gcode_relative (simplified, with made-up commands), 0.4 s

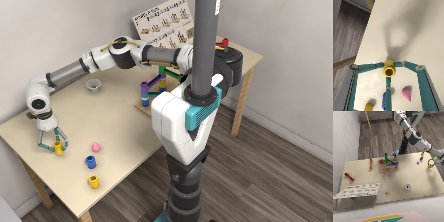R 542 212 816, 0 0 -100, -12 -99 0, 30, tips 0 -21 198, 19 11 199, -19 11 199. Base. Camera -352 515 1873, 46 -52 -71, -75 -66 0

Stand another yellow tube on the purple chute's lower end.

G91 G1 X-12.0 Y-84.1 Z40.6 A0.0 B0.0 C0.0 S15.6
M100 (index) 0.3 0.0 -1.0
